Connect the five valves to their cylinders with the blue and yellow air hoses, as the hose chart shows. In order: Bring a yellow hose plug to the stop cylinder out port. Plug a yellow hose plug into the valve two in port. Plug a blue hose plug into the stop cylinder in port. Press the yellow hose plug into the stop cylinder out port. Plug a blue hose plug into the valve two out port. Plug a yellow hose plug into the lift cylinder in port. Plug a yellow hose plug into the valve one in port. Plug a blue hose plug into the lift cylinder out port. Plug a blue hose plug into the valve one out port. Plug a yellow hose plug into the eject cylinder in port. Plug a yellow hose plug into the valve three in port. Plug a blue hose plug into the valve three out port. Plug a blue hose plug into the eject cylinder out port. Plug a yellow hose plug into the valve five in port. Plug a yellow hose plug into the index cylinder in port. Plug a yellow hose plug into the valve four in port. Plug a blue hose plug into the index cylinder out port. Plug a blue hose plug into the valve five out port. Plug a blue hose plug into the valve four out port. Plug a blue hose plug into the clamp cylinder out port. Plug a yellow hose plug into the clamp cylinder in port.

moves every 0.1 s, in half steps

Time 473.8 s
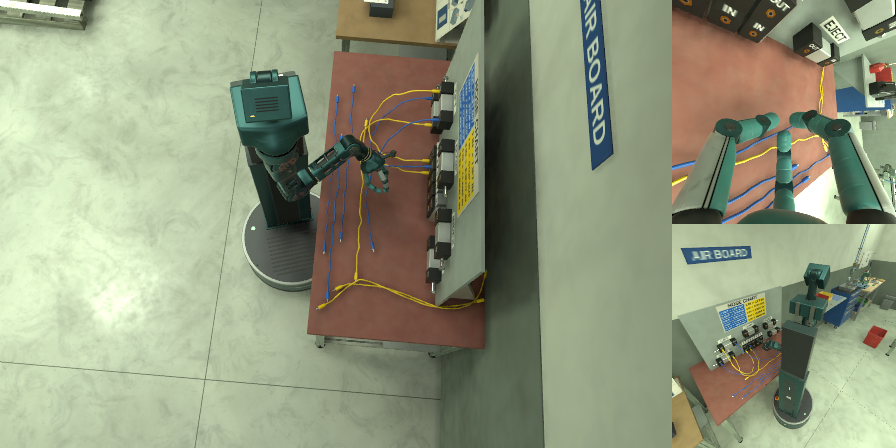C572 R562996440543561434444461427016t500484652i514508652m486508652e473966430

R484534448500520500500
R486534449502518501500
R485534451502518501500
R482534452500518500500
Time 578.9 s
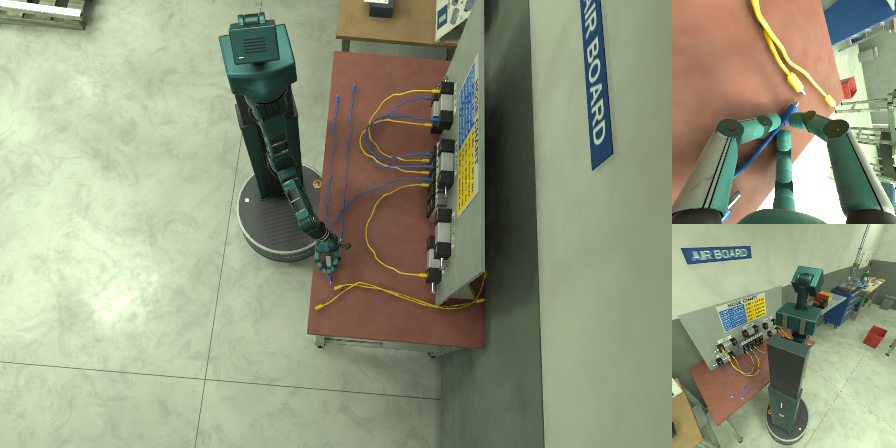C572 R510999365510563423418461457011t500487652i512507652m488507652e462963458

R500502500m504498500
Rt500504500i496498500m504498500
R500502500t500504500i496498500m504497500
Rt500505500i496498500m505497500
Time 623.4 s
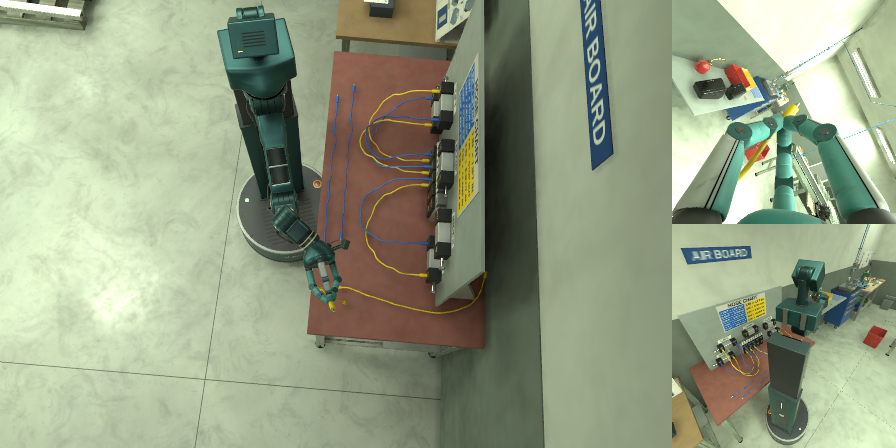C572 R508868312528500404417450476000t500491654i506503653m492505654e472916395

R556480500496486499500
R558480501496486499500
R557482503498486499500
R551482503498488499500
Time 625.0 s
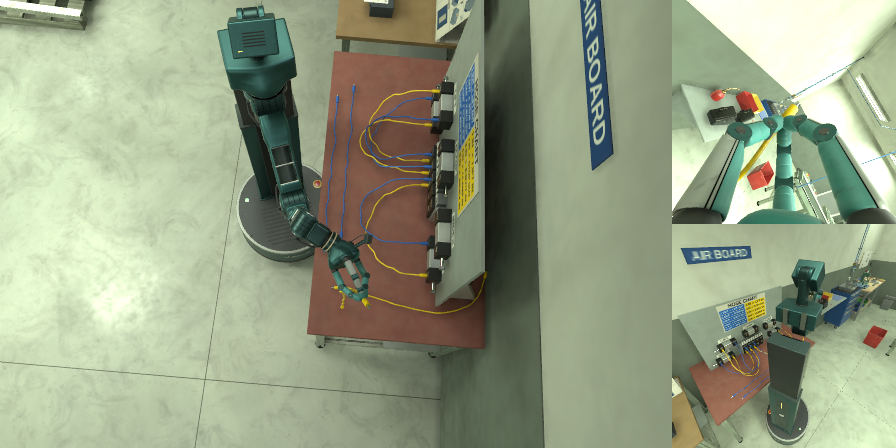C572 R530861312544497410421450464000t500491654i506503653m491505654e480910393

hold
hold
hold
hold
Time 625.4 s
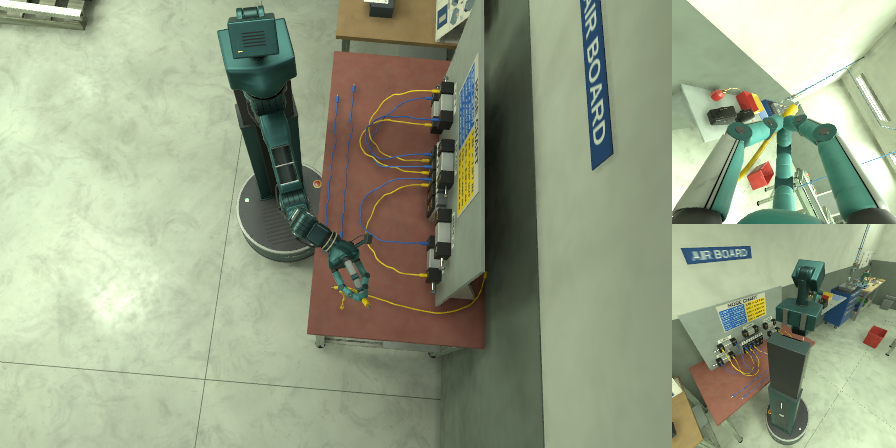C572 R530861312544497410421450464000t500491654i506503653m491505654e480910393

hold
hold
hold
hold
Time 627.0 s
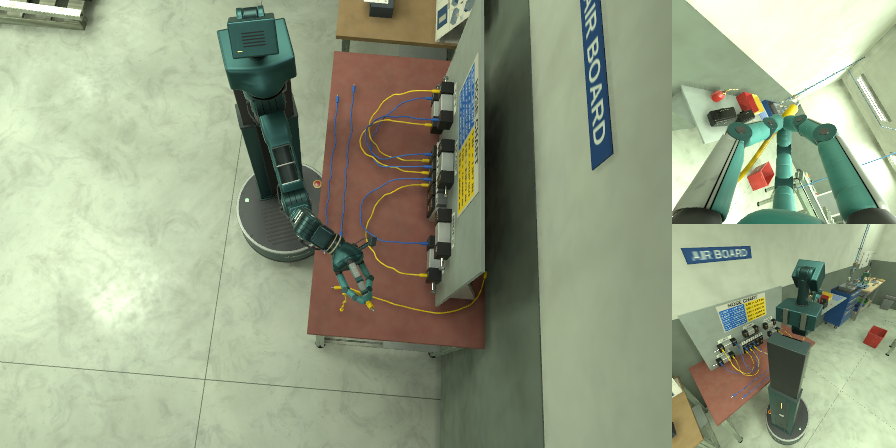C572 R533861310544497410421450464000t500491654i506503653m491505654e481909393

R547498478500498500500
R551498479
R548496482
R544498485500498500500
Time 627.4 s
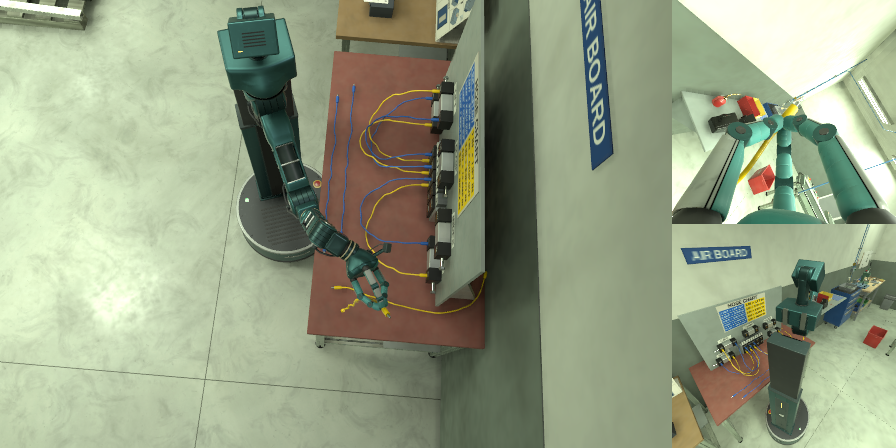C572 R544861306545497411422450463000t500491654i506503653m491505654e487904393

R539498489
R533500492501498498500
R526498495500498500500
R519498497500496500500
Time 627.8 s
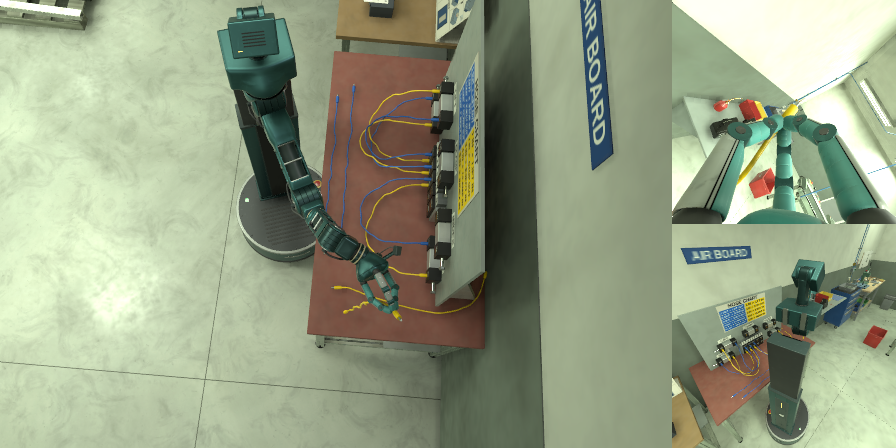C572 R550861304546497411422450462000t500491654i506503653m491505654e490900393

R511502500
R502508505500498500500
R499520513502496501500
R501532520504496501500
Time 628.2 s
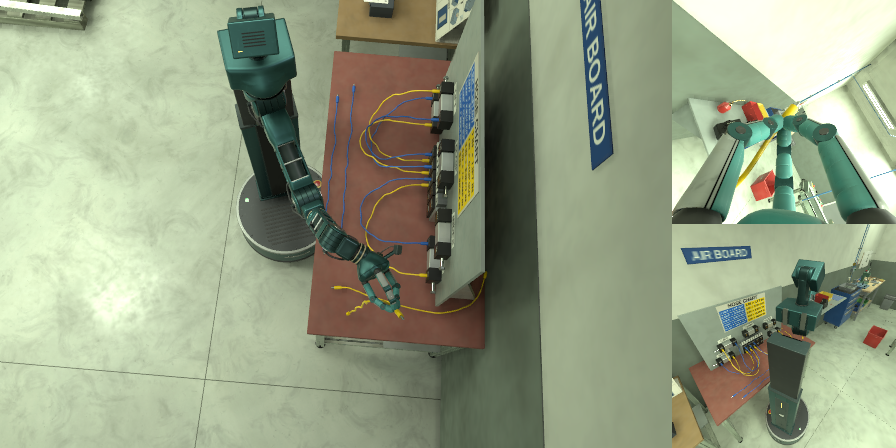C572 R551863306548497412423450460000t500491654i506503653m491505654e491901393

R501544526504494501500
R503552531504494501500
R503556536503494503500
R505556541503494503500
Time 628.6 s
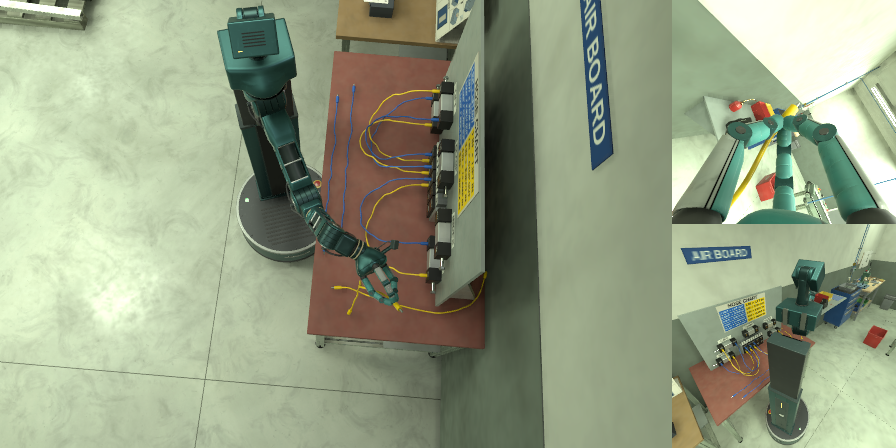C572 R552875313552501415426450455000t500491654i506503653m491505654e489910397

R505558543506492502500
R502558544506492502500
R500556543503492503500
R501554546503490503500
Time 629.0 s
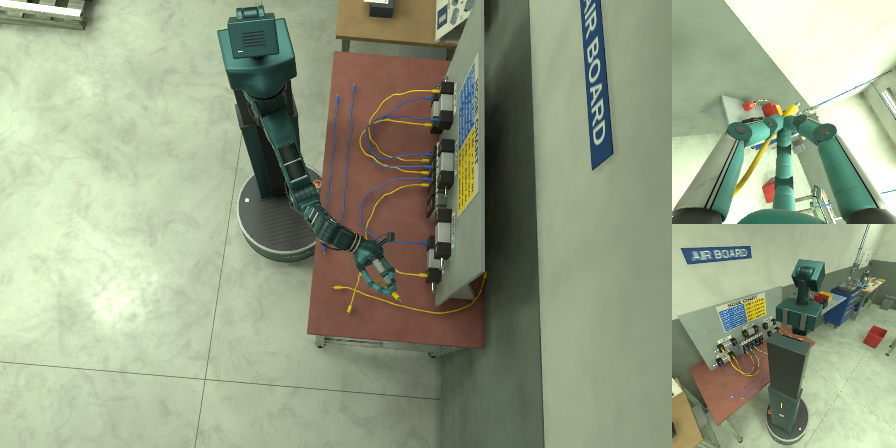C572 R552887322557504418430450449000t500491654i506503653m491505654e488921403

R503554548505490504500
R503554553506488502500
R503556559506488502500
R503558563505486504500
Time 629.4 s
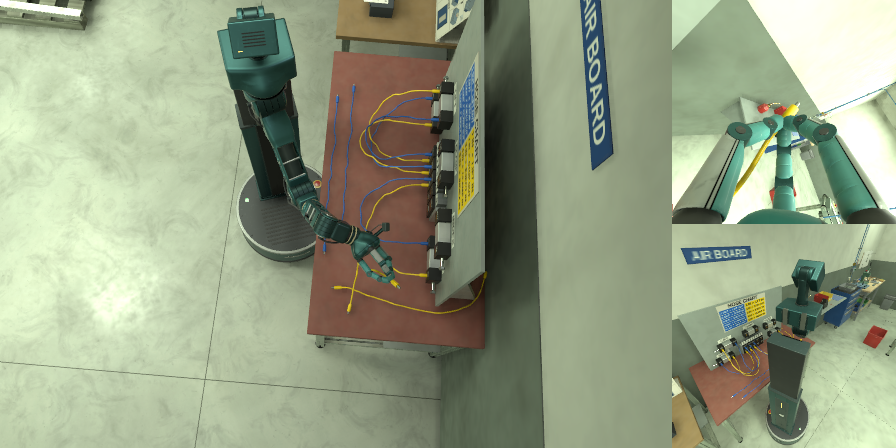C572 R553899334563508423435451442000t500491654i506503653m491505654e485930410

R505558564505486504500
R506560562505486504500
R507560565506484507500
R504558566506484507500
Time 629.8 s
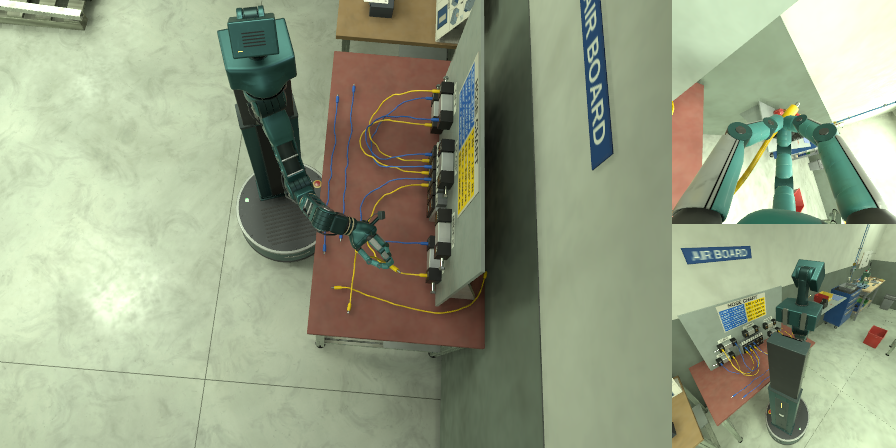C572 R554912348571514431444451433000t500491654i505503653m491505654e482939419

R504556566507484505500
R506554562505486504500
R506552560504486506500
R506554560505486509500
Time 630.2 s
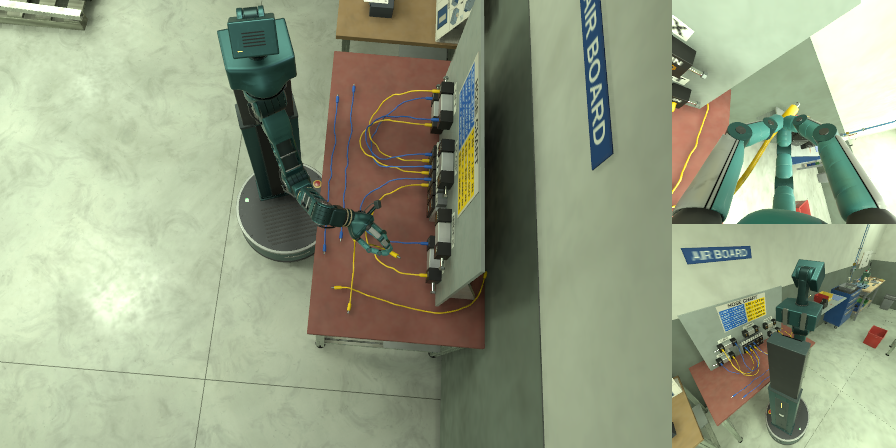C572 R556923362577519439453451426000t500491654i505503653m491505654e479945428

R509552559505484509500
R513552561506484507500
R515550562506484507500
R514552563505484509500
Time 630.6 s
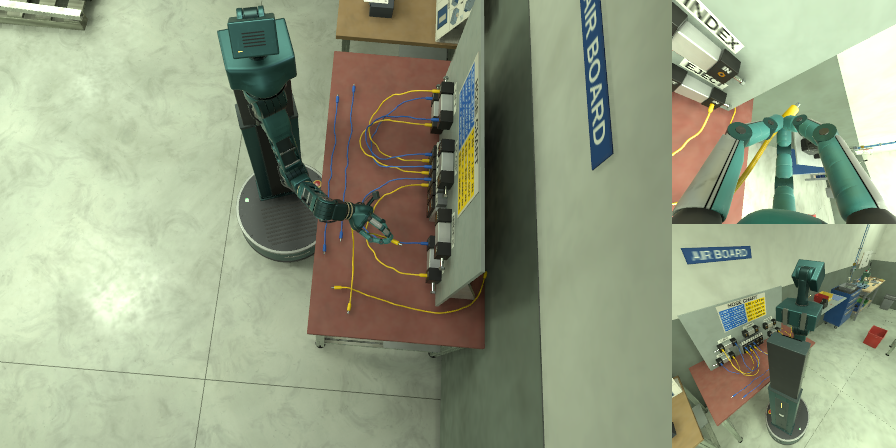C572 R558935375582526449465452420000t500491654i505503653m491505654e477949436

R516550564505484509500
R518550563505484509500
R521550562505484510500
R519552561505484510500
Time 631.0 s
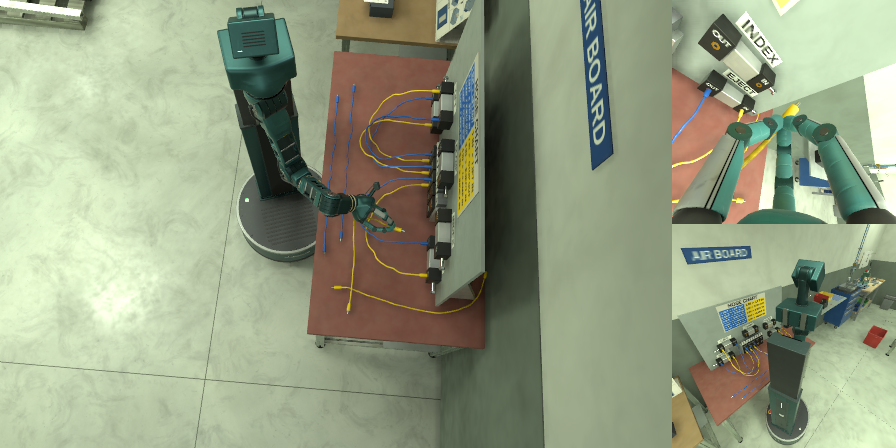C572 R562946389585533459478453415000t500491654i505503653m491505654e475952443

R516552562506484511500i492495495m511494494
R514550563506484511500i493496495
R516546564505484510500i492496495
R517544565505484510500
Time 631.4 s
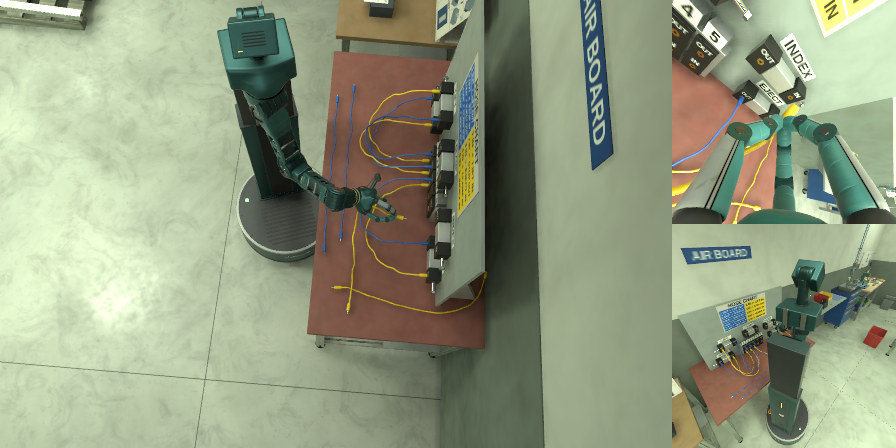C572 R565955401586540469489454412000t500491654i505503652m491505654e474954448

R522544564506482513500
R525546563505482515500
R527546562504484517500
R525548561504484517500i493496496
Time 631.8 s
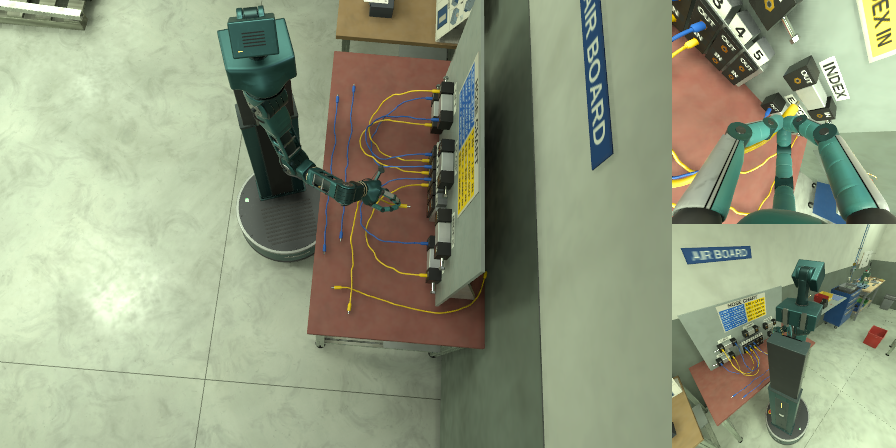C572 R570965415585550481505457410000t500491654i505503652m491505654e476954451

R523540556502486516500
R518532548503488514500
R512522535503490510500i492496495
R507514520502494507500
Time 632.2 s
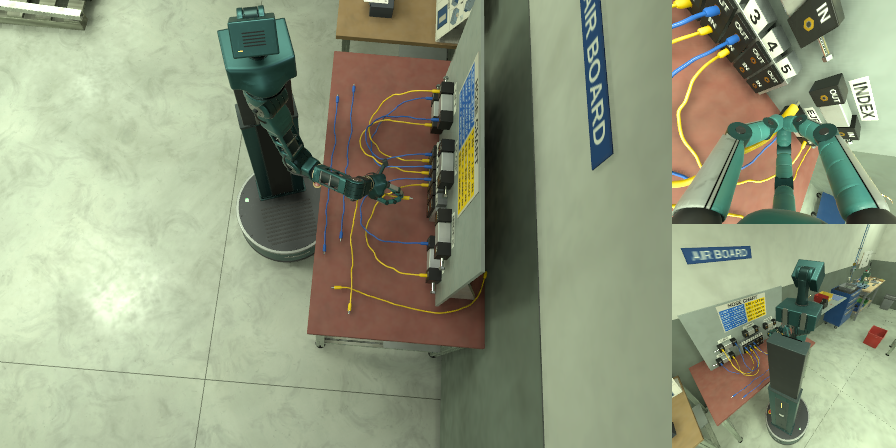C572 R574973426581558490518460410000t500491654i505503652m491505654e479954452

R503506510
R501502503
R500500500
hold
hold
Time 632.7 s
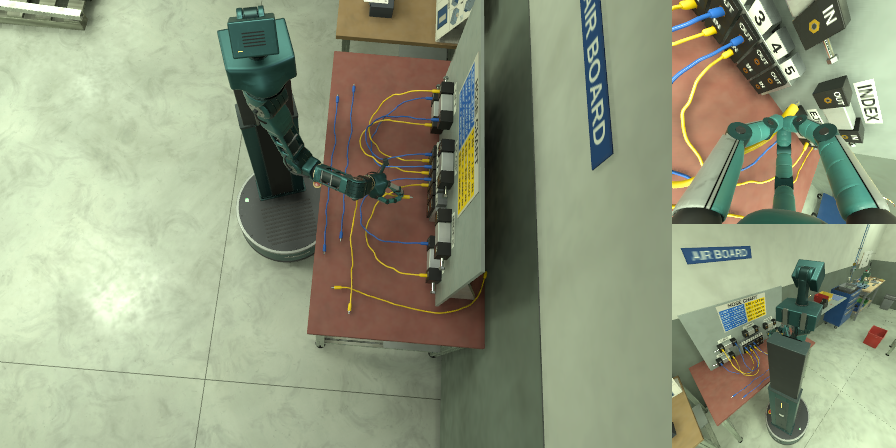C572 R574974427580559490518460410000t500491654i505503652m491505654e479953452

R500508500
R500524500e497518501
R500542500e497536501
R500550500e497546501
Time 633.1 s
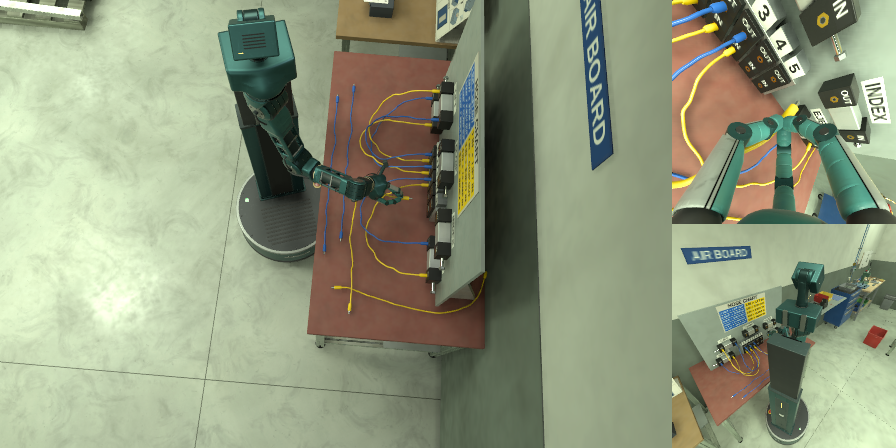C572 R574978427580559490518460410000t500491654i505503652m491505654e479957452

R500548500e497544501
R500544500e497542501
R500538500e500540500
R498538499e500542500
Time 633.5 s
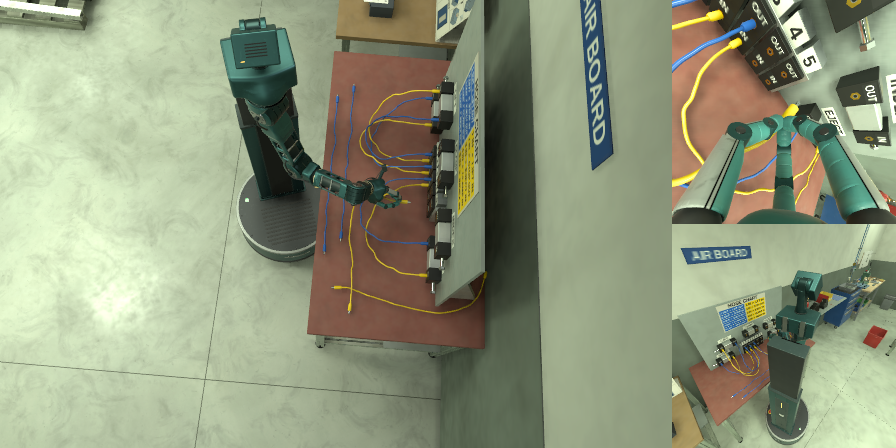C572 R574988427580559490518460410000t500491654i505503652m491505654e479966453

R498532499e501542498
R500518500e503532499
hold
hold
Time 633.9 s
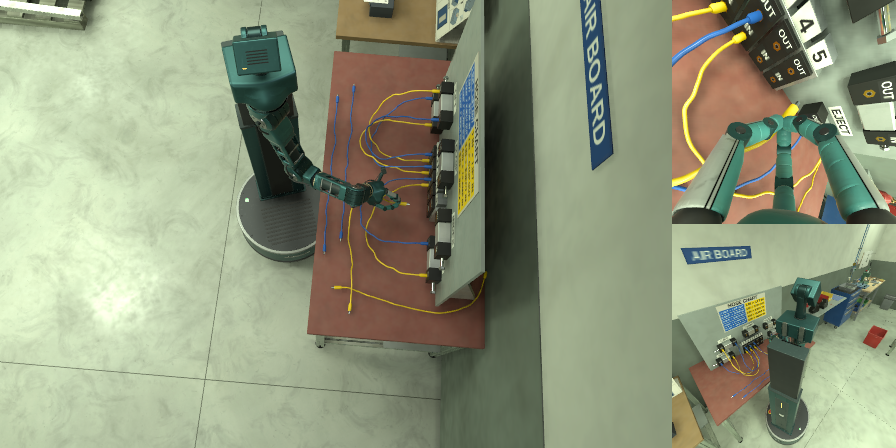C572 R574992427580559490518460410000t500491654i505503652m491505654e479972452

hold
hold
R504508501
R507516503499500502500
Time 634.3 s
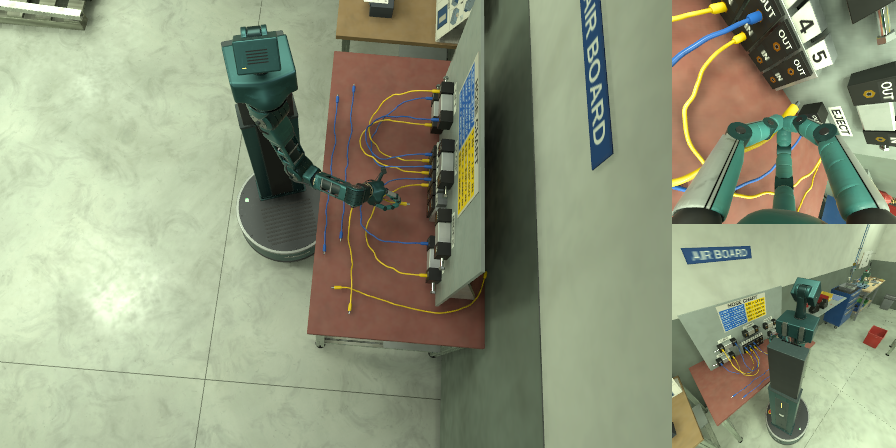C572 R574993427580559490518460410000t500491654i505503652m491505654e479972452

R515526506500498504500
R522536509502498507500
R527544508501498509500i493496496
R529548507500498511500
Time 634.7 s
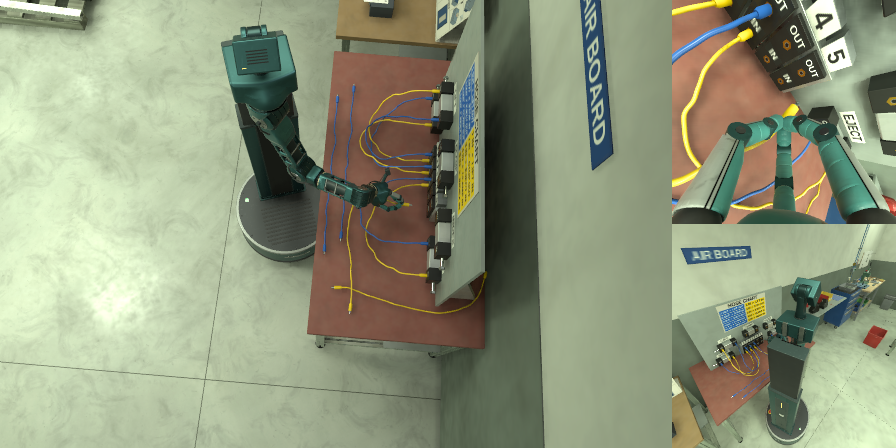C572 R578999428578562491521461410000t500491654i505503652m491505654e482971452

R529548507501500509500
R527546508501500509500
R528542507502498507500
R526538504500498506500
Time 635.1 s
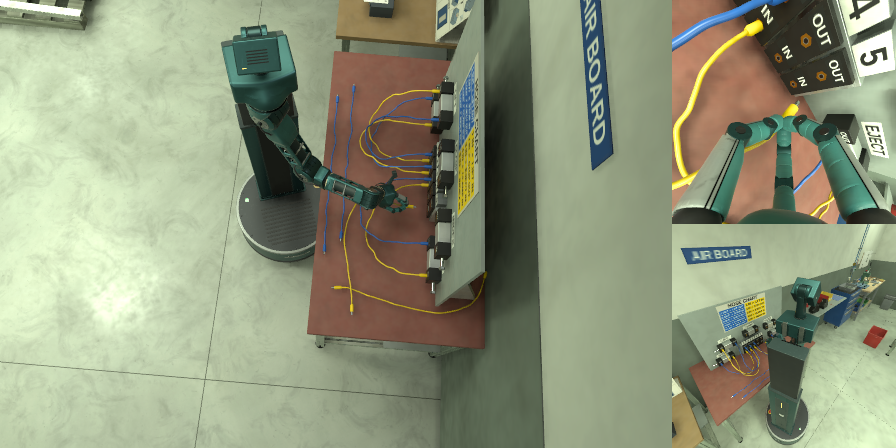C572 R584999430574567492524463410000t500491654i505503652m491505654e488969450

R525536501500500504500
R523532501501500503500
R522528500501500503500
R520524499
